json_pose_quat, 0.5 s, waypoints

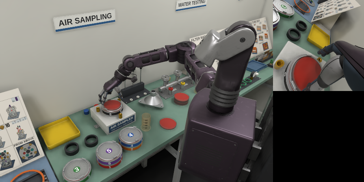R 530 -191 908, 1 0 -100, 62 78 1, 81, tips 13 -11 103, 20 86 105, 6 90 105, -9 33 60, -18 32 53. Base. Camera 47 478 1487, 39 -75 -54, -88 -47 1
{"arm": {"position": [0.530, -0.191, 0.908], "rotation": [0.007, 0.329, 0.944, 0.002], "gripper": 0.081, "thumb": [0.013, -0.011, 0.103], "index": [0.020, 0.086, 0.105], "middle": [0.006, 0.090, 0.105], "ring": [-0.009, 0.033, 0.060], "little": [-0.018, 0.032, 0.053]}, "base": [0.000, 0.000, 0.000]}

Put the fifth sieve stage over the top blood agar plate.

{"arm": {"position": [0.519, -0.160, 0.916], "rotation": [-0.004, 0.351, 0.936, -0.031], "gripper": 0.052, "thumb": [0.013, 0.011, 0.104], "index": [0.020, 0.075, 0.105], "middle": [0.006, 0.072, 0.105], "ring": [-0.009, 0.034, 0.056], "little": [-0.017, 0.032, 0.051]}}
